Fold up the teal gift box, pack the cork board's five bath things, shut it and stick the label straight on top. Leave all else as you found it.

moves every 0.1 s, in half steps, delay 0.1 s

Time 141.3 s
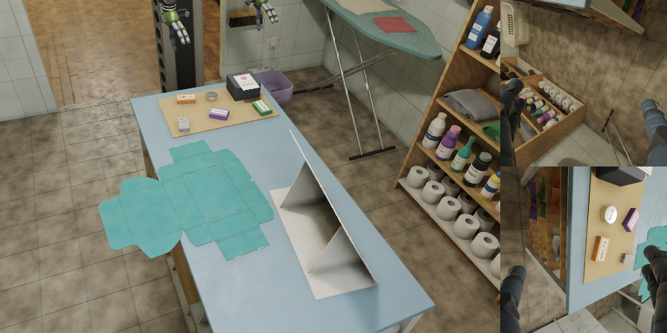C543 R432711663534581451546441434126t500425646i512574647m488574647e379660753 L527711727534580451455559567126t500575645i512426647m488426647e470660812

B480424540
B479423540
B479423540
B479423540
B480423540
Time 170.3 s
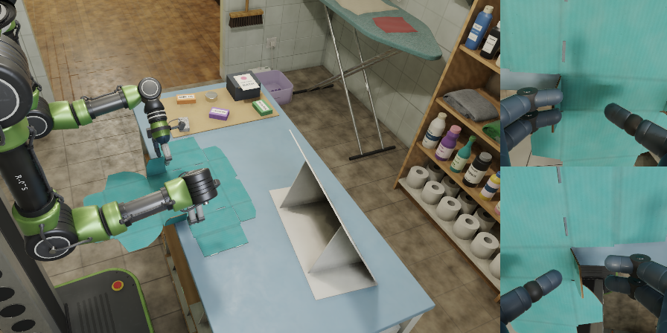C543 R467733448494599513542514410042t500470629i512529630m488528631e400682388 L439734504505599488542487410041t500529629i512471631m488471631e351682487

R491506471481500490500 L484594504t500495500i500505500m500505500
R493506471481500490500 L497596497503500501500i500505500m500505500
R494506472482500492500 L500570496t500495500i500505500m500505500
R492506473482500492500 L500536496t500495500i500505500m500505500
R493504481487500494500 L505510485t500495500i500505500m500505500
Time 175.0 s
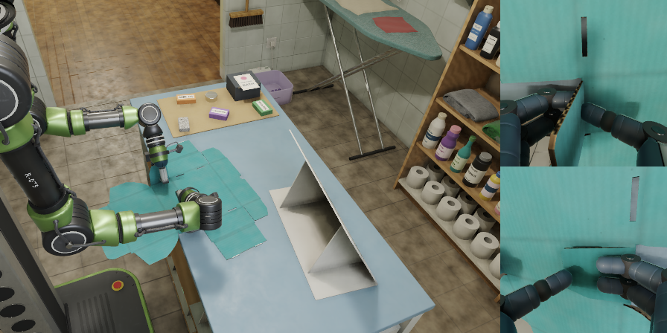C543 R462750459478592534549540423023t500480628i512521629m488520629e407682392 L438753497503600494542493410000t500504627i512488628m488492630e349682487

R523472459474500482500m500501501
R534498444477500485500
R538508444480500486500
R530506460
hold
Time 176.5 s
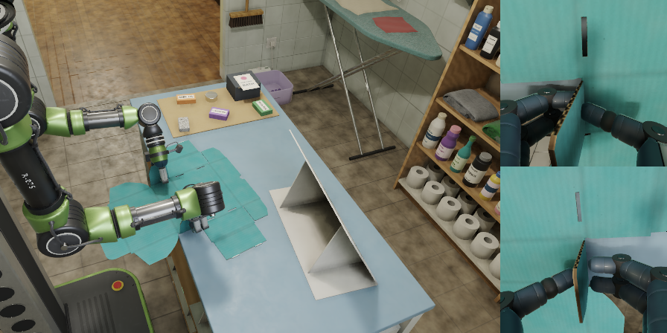C543 R469745448491599513553516417009t500486629i512513630m488513631e405682391 L438753497503600494542493410000t500504627i512489628m488492630e349682487

Rt500505500i500495500m500495500
Rt500505500i500495500m500495500
Rt500501500i500499500m500499500
R497500499t500507494i500495496m500495496
Rt500514488i500490492m500489492
R497500497t500518484i500486490m500485490
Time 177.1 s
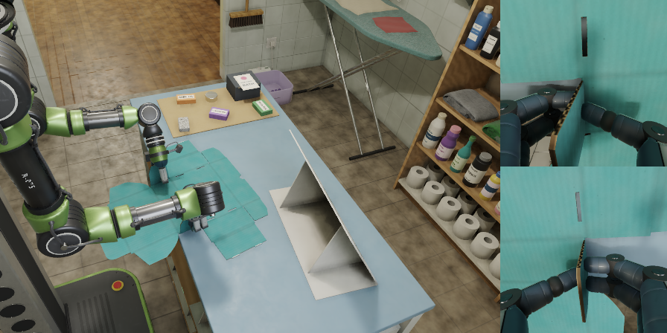C543 R469745448491599513553516417000t500491630i512508631m488508631e405682391 L437753497503600494542493410000t500504627i512489628m488492630e349682487

R489498494499506498500t500517486m500486491 L498498501
R479498489500510500500i500486491 L498498501
R471498488500514500500m500485491 L497498503
R469498486502514499500t500516488
R469498486502516499500
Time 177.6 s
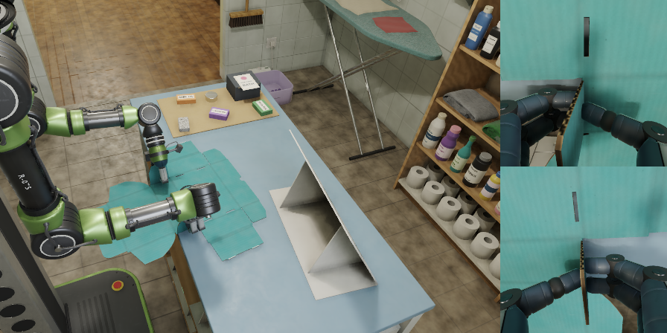C543 R467745447492599513550515415000t500493627i512508629m488507630e402682389 L437753497503600494542493409000t500504627i512489627m488492630e349682487

R471498488502516499500t500512491i500489494m500489493 L499500503t500491495i500509494m500513491
R479498491t500504497i500496498m500496498 Lt500497498i500503498m500505497
Rt500499500i500501500m500501500 Lt500501500i500499500m500501500
R496498500500502500500t500498500i500502500m500502500 Lt500502500i500497500m500499500
Rt500497500i500503500m500503500 Lt500503499i500496500m500498499
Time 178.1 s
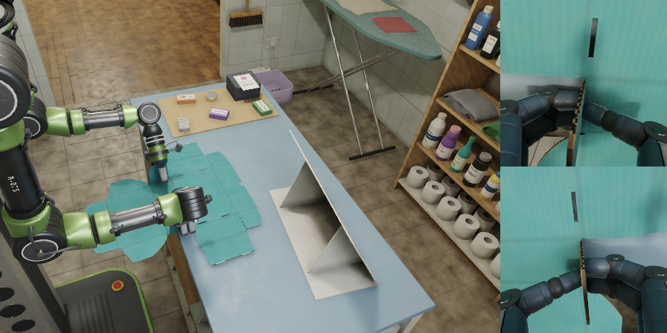C543 R462745445494599514542516411000t500492628i512508630m488508630e395682386 L437753498503600494542493409000t500506628i512490627m488490631e349682487

Rt500496500i500504500m500504500 Lt500504499i500495500m500496499
Rt500486500i500513500m500513500 Lt500516500i500487502m500488499
Rt500484501i500515500m500516500 Lt500519502i500484503m500484500
Rt500486501 Li500489502m500487500
Ri500507501 Li500496501m500493500
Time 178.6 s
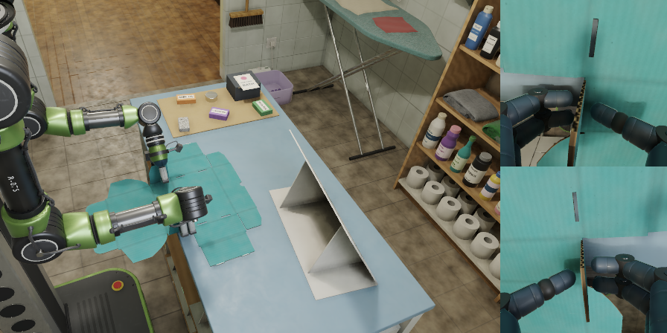C543 R462745445494599514542516410021t500480628i512519630m488519630e395682386 L437753498503600494542493410023t500519628i512478629m488480630e349682487

Lm500498500
hold
R497496499t500497500i500504500m500503500 L497492499t500503500i500498501m500498500
R497476499 L500462494497500497500
R497454497i500503500 L501428491494500496500
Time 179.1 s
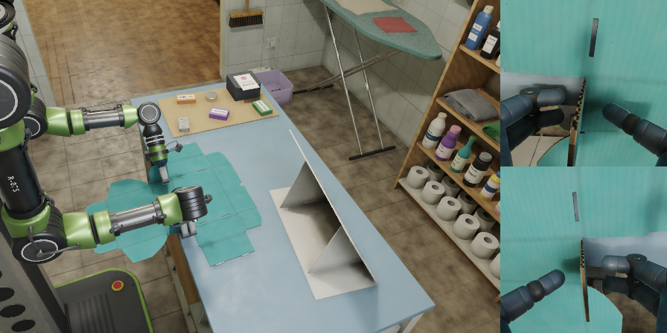C543 R462745445494599514542516410038t500472629i512527631m488527630e395682386 L437752498503600494542493410038t500528629i512473630m488473630e349682487

R498436494 L500404496494500496500
R503432492 L499402503495500498500i500499500m500499500
R523440498503500501500 L514414518490500497500
R543452505 L529434531487500494500
R542470507 L531458531487500494500
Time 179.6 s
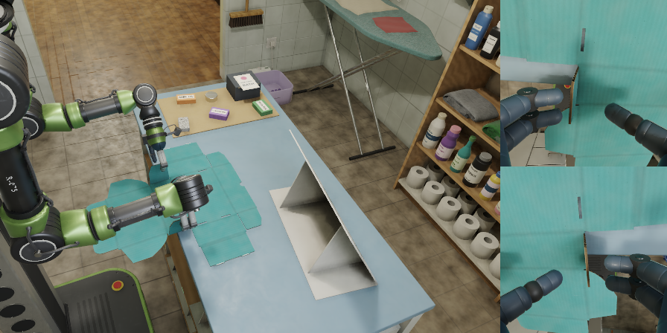C543 R464733444494599515541516410041t500470629i512529631m488529630e394682386 L438734499506599489542488410041t500530630i512471631m488471630e348682486

R526484505501500502500 L520480518
hold
hold
R495498498
hold
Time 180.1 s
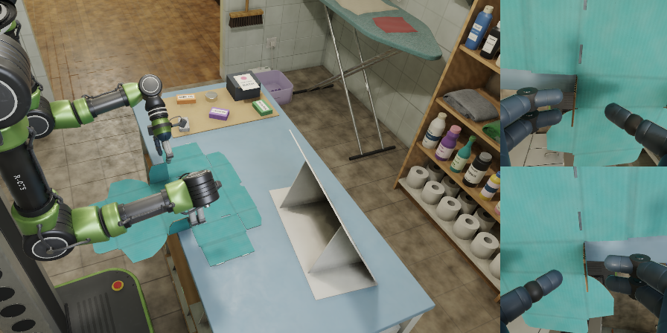C543 R468730445493599516541517411041t500470629i512529631m488529630e399682388 L442731502507598484542483411041t500530630i512471631m488471630e353682488

hold
hold
R501500502
hold
R498500501
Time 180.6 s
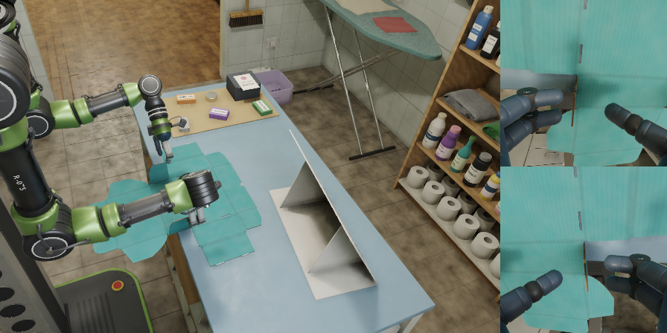C543 R468730445493599516541517411041t500470629i512529631m488529630e399682388 L442731502507598484542483411041t500530630i512471631m488471630e353682488

R497500499
hold
hold
R540508504504500500500 L525508535497500499500
R581520503508500503500 L547518572494502496500
R614532485510500505500 L555530607490502495500
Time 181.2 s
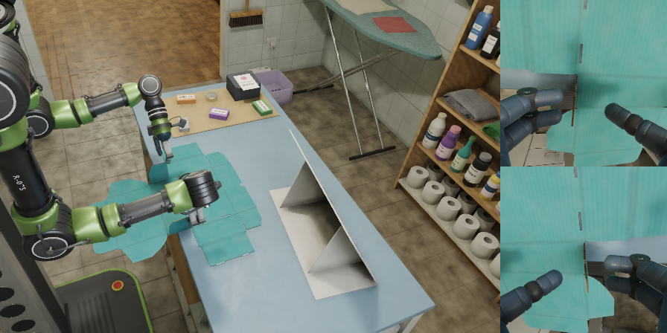C543 R469731445493598516541518411041t500470629i512529631m488529630e400682388 L443731502508598484542482411041t500530630i512471631m488471630e354682488

R620542462510500505500 L545540620490500495500
R610550435510500505500 L520550623490500495500
R597556419510500505500 L500556620491500495500
R576564410510500505500 L477562612491500493500
R559572410510500503500 L466568599491500495500
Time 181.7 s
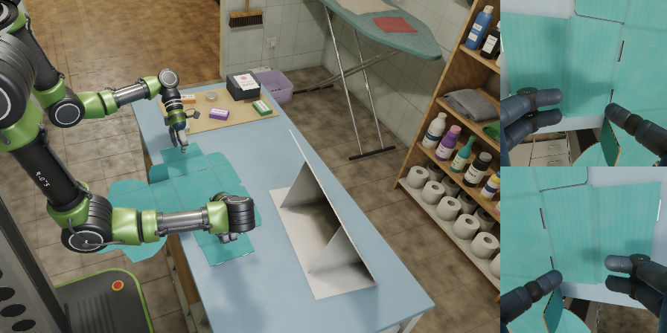C543 R492740437489596524541526412041t500470629i512529631m488529630e421680392 L451740526510597476540474412041t500530630i512471631m488471630e370680501

R537568434 L469566570494500496500
R520556462 L480556538497500499500
R505534490500500500500 L492534512
R497514503 L499516496
R492502512 L501504487
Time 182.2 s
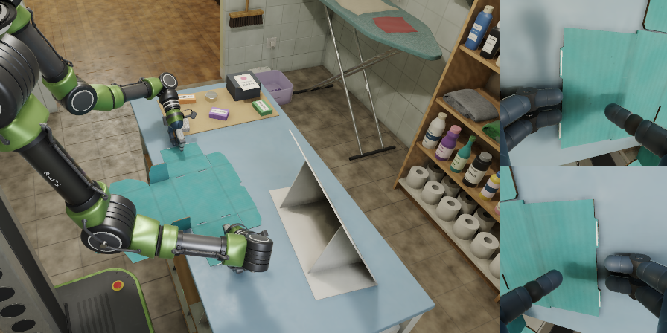C543 R500753425487595528540531414041t500470629i512528630m488529630e432677390 L447752539513595471539469414041t500530630i512471631m488471630e376677511

R488502518m500500501 L505502481
R489502517 L506502483
R491500514 L506500487
R494496511497500499500i500500501 L503496490503500501500
R493492509495500498500 L503492492505500502500
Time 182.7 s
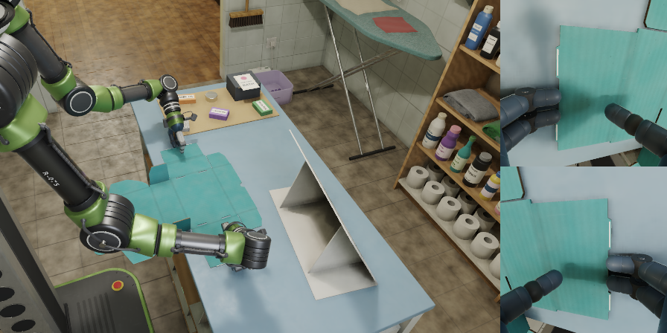C543 R499753427488595528540530414043t500470629i512530630m488530630e432677391 L448752537513595473540470413043t500530630i512469630m488469630e376677510

R493486509490500495500i500497500 L503486492510500505500i500503500m500504500
R492478507484500493500m500495500 L503478492516500507500i500505500
R491472510479500491500i500495499 L502472489521500509500i500506499m500506499
R488468513476500488500i500494499m500494499 L503470486524500512500m500507499
R486468518473500487500i500493498m500493498 L505468481527500513500i500507498
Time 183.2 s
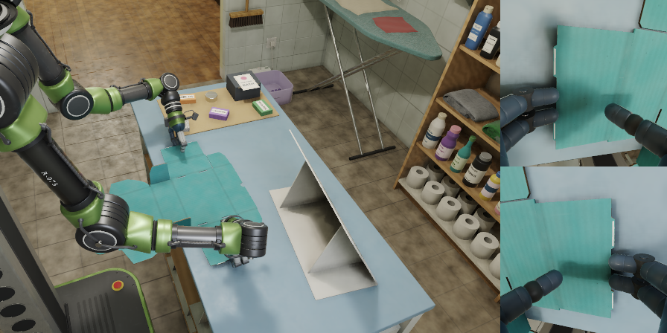C543 R499750428491598519541521411045t500470629i512533632m488533632e427679392 L448750537509598481541479411045t500530630i512468632m488467632e374679506

R485468523471500486500i500492498m500492498 L508470477529500514500i500507498m500508498
R482470526470500484500i500491497m500491497 L511472472529500514500i500508498m500509498
R482472531470500484500i500491497m500491497 L512474470532500515500i500508497
R481476533471500486500i500490497m500490497 L512478465529500514500i500509497m500509497
R480482538469500486500 L515482462531500514500m500510497
